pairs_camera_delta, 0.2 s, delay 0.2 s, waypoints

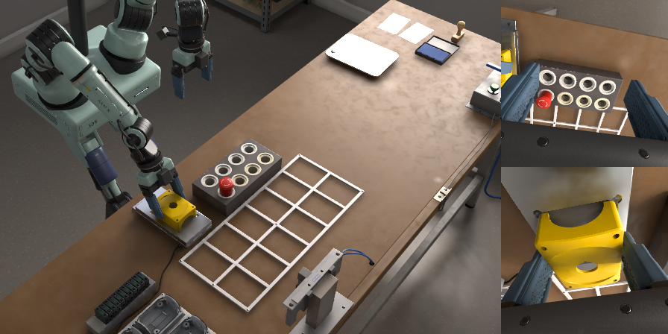R -216 100 1742, 30 83 48, 63 -55 55, 72. L -155 -224 1755, -2 70 71, 64 -54 55, 94. Camera 2140, 2 -70 -71

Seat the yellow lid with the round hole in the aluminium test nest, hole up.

R: position x=+0 y=+3 z=+2 rotation rx=+0.1 ry=-0.1 rz=+0.6 grip=-10 | L: position x=+0 y=+0 z=+0
